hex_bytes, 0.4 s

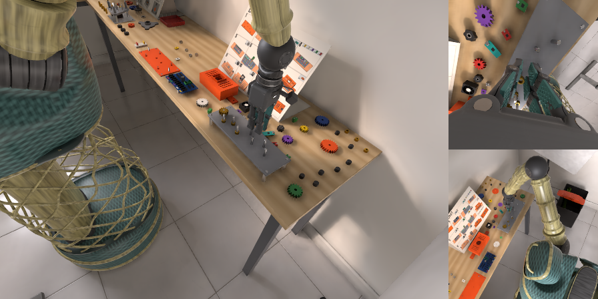R 137 465 514, 0 100 0, -67 0 -75, 14. Base. Camera 568, 5 75 66, 100 -7 0

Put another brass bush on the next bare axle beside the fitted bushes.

807800898800800800FFD800800800
